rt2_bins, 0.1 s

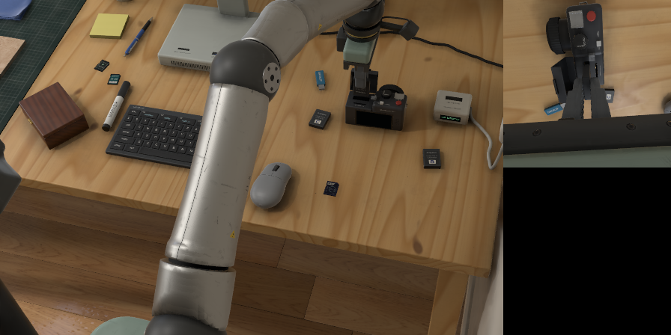R 703 -105 850, 0 0 -100, -100 0 0, 8. Camera -358 -312 1934, 58 25 -78, 29 -95 -10

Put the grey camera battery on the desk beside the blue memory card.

0 127 128 130 128 128 128 254
